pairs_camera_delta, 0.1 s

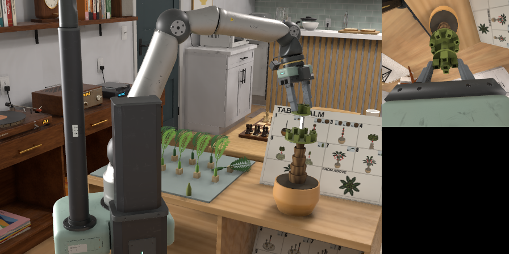R 338 -65 1453, 19 98 1, 79 -16 59, 56. Base. Camera 686, 2 -96 -28

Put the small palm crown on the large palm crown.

position x=+4 y=+9 z=-3 rotation rx=-0.2 ry=+0.1 rz=-0.6 grip=-10
